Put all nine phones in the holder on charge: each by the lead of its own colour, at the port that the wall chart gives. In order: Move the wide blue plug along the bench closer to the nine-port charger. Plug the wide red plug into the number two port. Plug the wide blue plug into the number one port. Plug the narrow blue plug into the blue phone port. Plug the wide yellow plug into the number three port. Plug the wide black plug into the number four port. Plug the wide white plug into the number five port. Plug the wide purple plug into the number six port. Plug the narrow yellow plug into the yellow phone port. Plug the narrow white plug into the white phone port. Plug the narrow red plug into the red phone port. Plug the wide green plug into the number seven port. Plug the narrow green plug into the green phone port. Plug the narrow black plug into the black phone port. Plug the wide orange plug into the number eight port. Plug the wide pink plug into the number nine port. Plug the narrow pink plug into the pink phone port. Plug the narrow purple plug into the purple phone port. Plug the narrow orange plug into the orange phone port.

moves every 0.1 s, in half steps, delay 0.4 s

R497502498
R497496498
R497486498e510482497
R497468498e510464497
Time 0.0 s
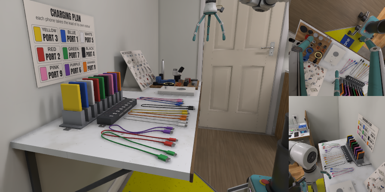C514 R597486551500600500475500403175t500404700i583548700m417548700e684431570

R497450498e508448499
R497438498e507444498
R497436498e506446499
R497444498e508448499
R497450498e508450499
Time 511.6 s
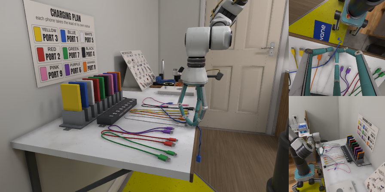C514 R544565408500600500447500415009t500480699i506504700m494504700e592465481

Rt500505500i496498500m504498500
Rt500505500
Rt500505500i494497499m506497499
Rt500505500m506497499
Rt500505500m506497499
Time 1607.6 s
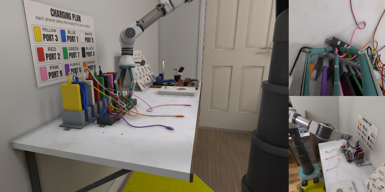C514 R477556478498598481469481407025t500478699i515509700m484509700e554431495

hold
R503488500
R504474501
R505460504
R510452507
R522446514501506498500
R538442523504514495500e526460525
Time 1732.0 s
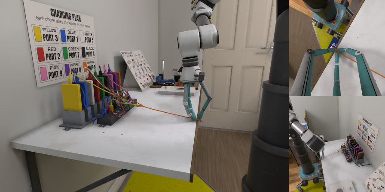C514 R549565424512599497406512531009t500485699i508504700m492504700e573447499

Rt500503498m502498501
Rt500504497m502496501
Rt500505497i499500501m501494501
Rt500506498m500494501
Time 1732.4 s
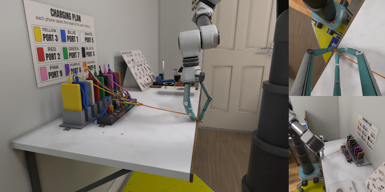C514 R549565424512599497406512531011t500482701i508505699m493506699e574447499

Rt500507499i503502501m498496501
Rt500507500i505503500m493500500
Rt500505501m494501499
Rt500503502m495503499
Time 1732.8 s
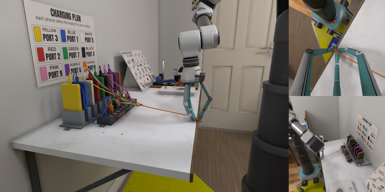C514 R549565424512599497406512531009t500484698i508505700m493504701e574447499

Rt500500502m500503499
Rt500498501m502502500
Rt500498499
Rt500497498m502500500
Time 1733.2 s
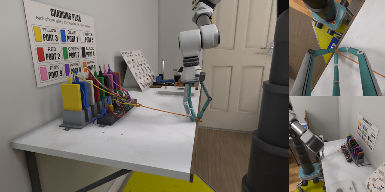C514 R550565424512599497406512531016t500486701i513508700m486506701e574447499

Rt500497498
Rt500499498
Rt500502499
Rt500504501
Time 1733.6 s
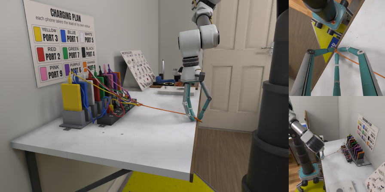C514 R549565424512599497406512531018t500483699i513508700m489507700e574447499

Rt500504502m501500501
Rt500504502
Rt500505501
Rm500500499
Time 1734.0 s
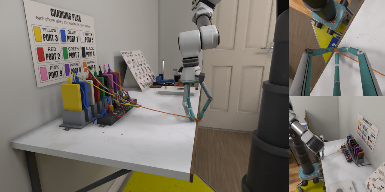C514 R549565424512599497406512531017t500483699i513508700m489507700e574447499

Rt500505499
Rt500505497m499500500
Rt500501498
Rt500500498
